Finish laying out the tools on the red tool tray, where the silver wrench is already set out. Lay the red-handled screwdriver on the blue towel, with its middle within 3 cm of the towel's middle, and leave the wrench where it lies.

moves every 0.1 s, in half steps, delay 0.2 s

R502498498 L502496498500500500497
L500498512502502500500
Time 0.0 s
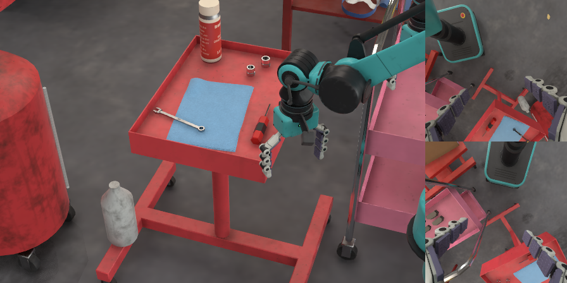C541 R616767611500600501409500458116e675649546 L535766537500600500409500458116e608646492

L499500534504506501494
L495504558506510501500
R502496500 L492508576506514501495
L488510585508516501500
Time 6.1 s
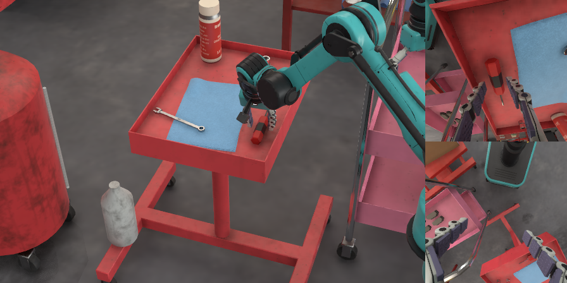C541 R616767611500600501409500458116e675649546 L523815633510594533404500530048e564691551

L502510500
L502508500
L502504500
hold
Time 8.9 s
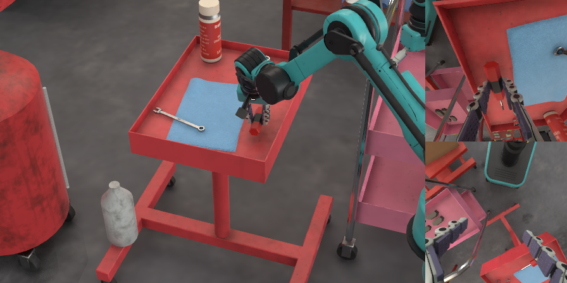C541 R616767611500600501409500458116e675649546 L520810634508594534403500523029e565689550

L464470521500466502500
L462474524502464502500
L459480526502464502500
L455484527502462500500
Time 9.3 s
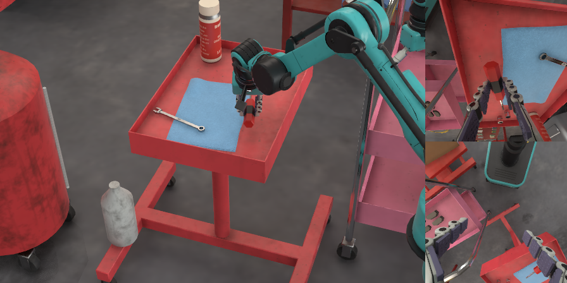C541 R616767611500600501409500458116e675649546 L515806637502594534400500505029e565688549

L453490527500462500500
L453494527500460500500
L455498525500460502500
L459500526500462502500
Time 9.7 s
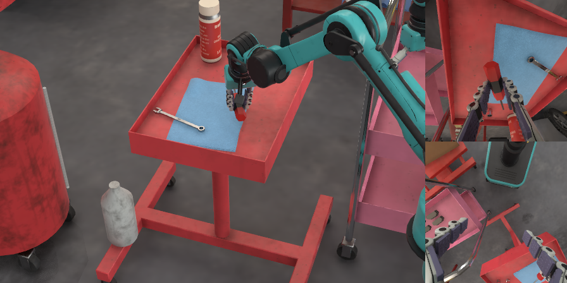C541 R616767611500600501409500458116e675649546 L507804642495594534401500484029e565690551

L462504524502464502500
L466508525502464500500
L468512521502466500500
L473516518500468500500
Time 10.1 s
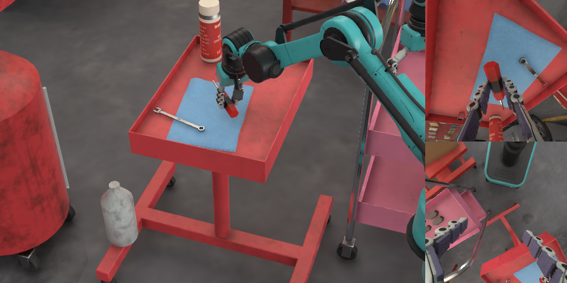C541 R616767611500600501409500458116e675649546 L500805646487594532407500463029e564694553

L475516514500472502500
L480518511500474502500
L485518508500480502500
L491518505500486500500
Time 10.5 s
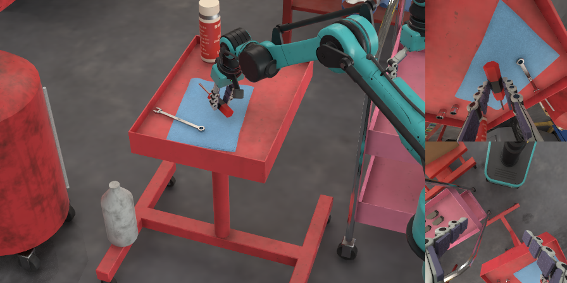C541 R616767611500600501409500458116e675649546 L495808649482594529415500447029e563701556

L495516503500492500500
L498516502
hold
hold
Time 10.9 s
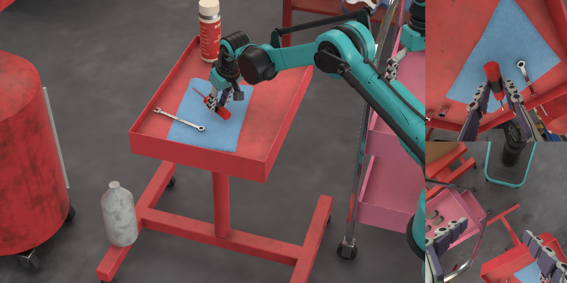C541 R616767611500600501409500458116e676649546 L493812650479594527420499440029e562705557

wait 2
L502496498
L502502500
L502506500
L502510500
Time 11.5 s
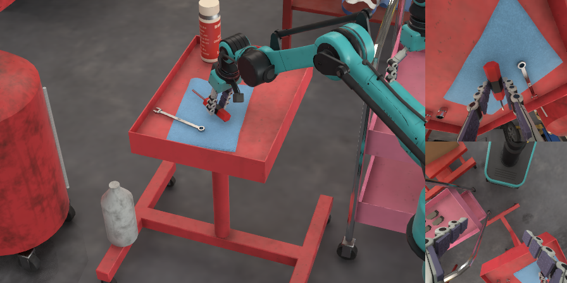C541 R616767611500600501409500458116e676649546 L493813651479594527420499440029e562707558

L502510498
L502510498
L502508498
L502508498
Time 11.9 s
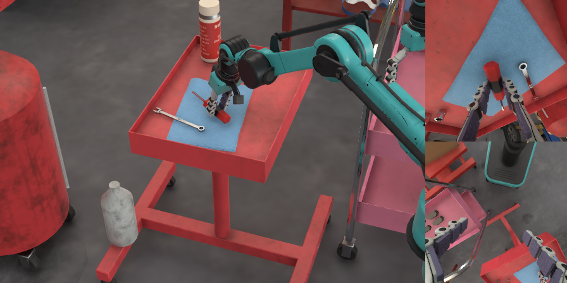C541 R616767611500600501409500458116e675649546 L493815651479594527420499440029e561708558

L502506498
L502504498
L502502500
L502500500
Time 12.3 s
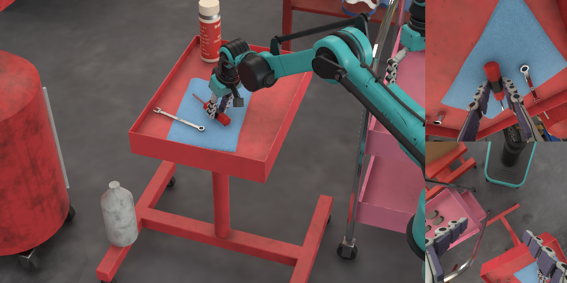C541 R616767611500600501409500458116e675649546 L493817651479594527420499440029e561710559

L502500500
L502500498
L502496498
hold
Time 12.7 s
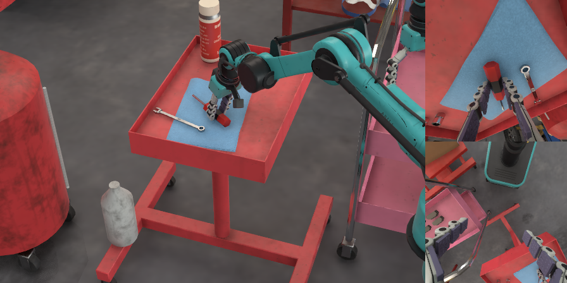C541 R616767611500600501409500458116e675649546 L493818651479594527420499440029e561710559

hold
hold
hold
hold
L502496498500500500519
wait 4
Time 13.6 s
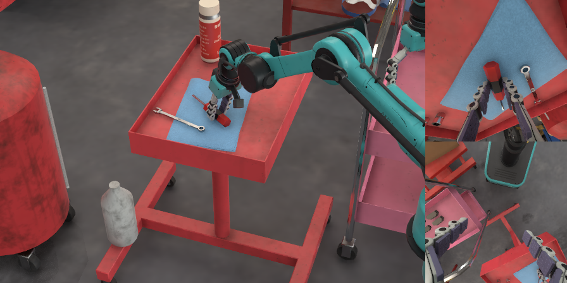C541 R616767611500600501409500458116e675649546 L493818651479594527420499440033e561710559

L502486498
L505470497
L507450493
L510434487502500500512
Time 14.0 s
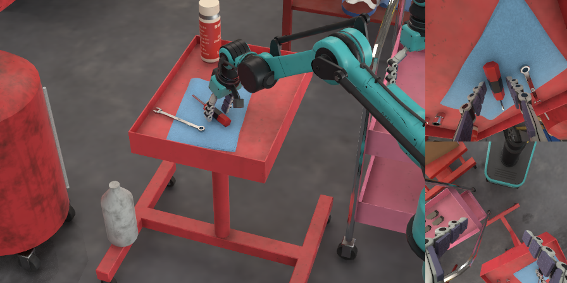C541 R616767611500600501409500458116e675649546 L493818651479594527420499440048e561710559

L515422482
L516416476500500500532
L521412473
L523410469500500500532
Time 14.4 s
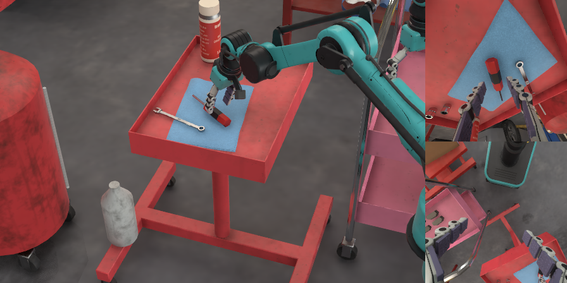C541 R616767611500600501409500458116e675649546 L494808649479594528420500440057e563702557

L530412462
L534414455500500500525
L536418451
L536424449
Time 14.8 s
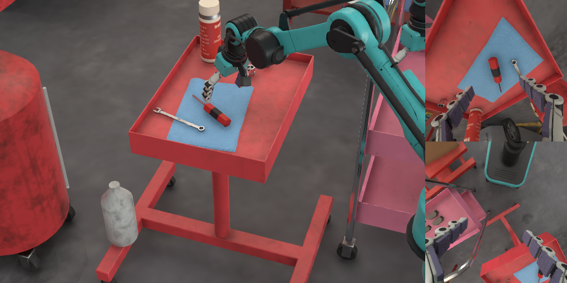C541 R616767611500600501409500458116e675649546 L498794643479594528420500440103e566689551

L534434453
L533444457
L525460470
L515476482
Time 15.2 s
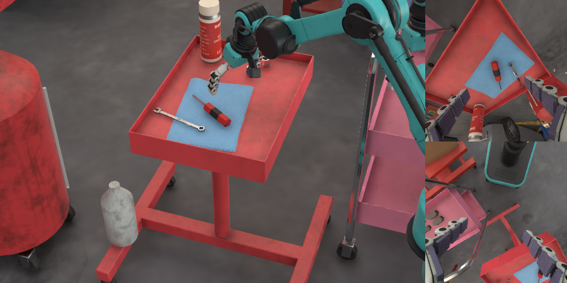C541 R616767611500600501409500458116e675649546 L503782636479594528420500440116e572676544

L507488493
hold
hold
hold
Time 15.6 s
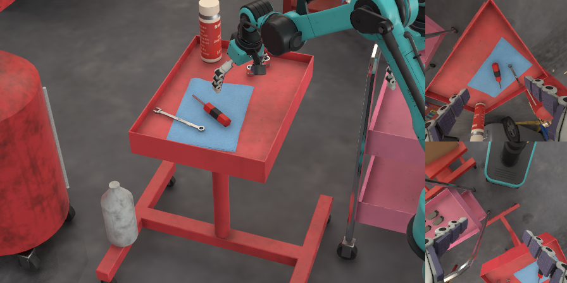C541 R616767611500600501409500458116e675649546 L506778633479594527420500440116e574671540

hold
hold
hold
hold
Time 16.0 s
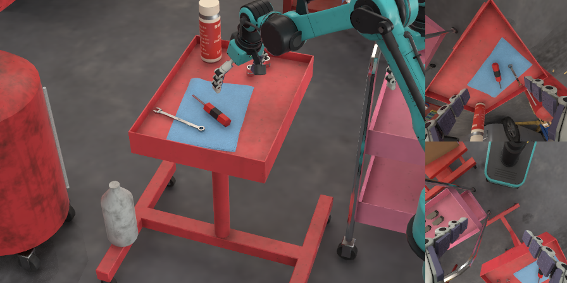C541 R616767611500600501409500458116e675649546 L506778633479594527420500440116e575671540

hold
hold
hold
hold
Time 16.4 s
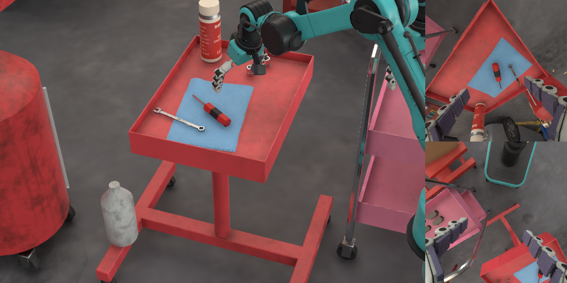C541 R616767611500600501409500458116e675649546 L506778633479594527420500440116e574671540

done
